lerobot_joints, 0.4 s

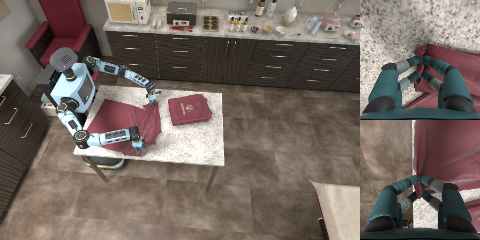R joints 95 52 -99 74 -83 84 108, 554 -336 158, 0 6 -100, -6 100 6, 1, tips 19 -9 129, 19 8 129, -19 8 129, -19 -7 129. L joints 51 24 -52 71 -130 94 -31, 554 179 25, 0 0 -100, 43 -90 0, 1, tips 19 11 129, 19 -6 127, -19 -8 128, -19 9 128. Torso joints 702. Base. Camera 889 -1010 1540, -4 56 -83, 100 9 1
{"right_j1.pos": 94.6, "right_j2.pos": 52.2, "right_j3.pos": -98.9, "right_j4.pos": 74.4, "right_j5.pos": -82.5, "right_j6.pos": 84.5, "right_j7.pos": 108.4, "right_grip.pos": 1, "right_thumb_x.pos": 18.7, "right_thumb_y.pos": -9.1, "right_thumb_z.pos": 129.0, "right_index_x.pos": 18.6, "right_index_y.pos": 8.0, "right_index_z.pos": 128.8, "right_middle_x.pos": -18.6, "right_middle_y.pos": 8.3, "right_middle_z.pos": 129.3, "right_ring_x.pos": -18.6, "right_ring_y.pos": -7.3, "right_ring_z.pos": 129.0, "left_j1.pos": 51.2, "left_j2.pos": 23.7, "left_j3.pos": -51.5, "left_j4.pos": 70.5, "left_j5.pos": -129.9, "left_j6.pos": 94.3, "left_j7.pos": -31.3, "left_grip.pos": 0, "left_thumb_x.pos": 18.6, "left_thumb_y.pos": 10.9, "left_thumb_z.pos": 128.5, "left_index_x.pos": 18.6, "left_index_y.pos": -5.8, "left_index_z.pos": 127.1, "left_middle_x.pos": -18.6, "left_middle_y.pos": -7.5, "left_middle_z.pos": 128.2, "left_ring_x.pos": -18.6, "left_ring_y.pos": 8.8, "left_ring_z.pos": 128.3, "t1.pos": 702.0, "forward.pos": 0.0, "left.pos": 0.0, "turn_left.pos": 0.0}

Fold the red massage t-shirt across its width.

{"right_j1.pos": 94.5, "right_j2.pos": 43.0, "right_j3.pos": -105.9, "right_j4.pos": 73.4, "right_j5.pos": -92.6, "right_j6.pos": 84.1, "right_j7.pos": 116.9, "right_grip.pos": 0, "right_thumb_x.pos": 18.7, "right_thumb_y.pos": 8.1, "right_thumb_z.pos": 119.9, "right_index_x.pos": 18.6, "right_index_y.pos": -18.0, "right_index_z.pos": 112.4, "right_middle_x.pos": -18.6, "right_middle_y.pos": -18.9, "right_middle_z.pos": 112.7, "right_ring_x.pos": -18.6, "right_ring_y.pos": 18.8, "right_ring_z.pos": 112.3, "left_j1.pos": 50.1, "left_j2.pos": 26.5, "left_j3.pos": -50.7, "left_j4.pos": 72.0, "left_j5.pos": -129.2, "left_j6.pos": 94.2, "left_j7.pos": -31.5, "left_grip.pos": 0, "left_thumb_x.pos": 18.4, "left_thumb_y.pos": -5.2, "left_thumb_z.pos": 120.4, "left_index_x.pos": 18.6, "left_index_y.pos": 15.9, "left_index_z.pos": 114.1, "left_middle_x.pos": -18.6, "left_middle_y.pos": 17.1, "left_middle_z.pos": 113.2, "left_ring_x.pos": -18.6, "left_ring_y.pos": -16.2, "left_ring_z.pos": 113.2, "t1.pos": 702.6, "forward.pos": 0.0, "left.pos": 0.0, "turn_left.pos": 0.0}
